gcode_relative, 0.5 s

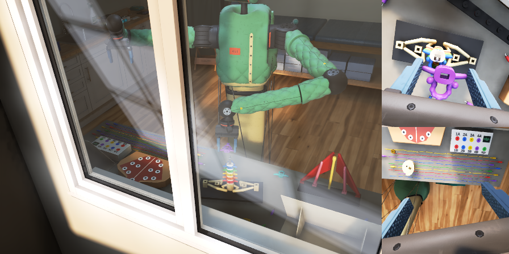R 444 -640 1391, 0 0 -100, 0 -100 0, 110. L 734 -25 1048, 24 0 -97, 4 -100 1, 69. Base. Camera 2169 185 2097, -82 -22 -53, -22 97 -7

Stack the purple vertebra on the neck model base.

T1 G91 G1 X0.2 Y0.4 Z0.1
T2 G91 G1 X12.4 Y13.7 Z-7.6 A0.4 B0.4 C0.0 S59.5
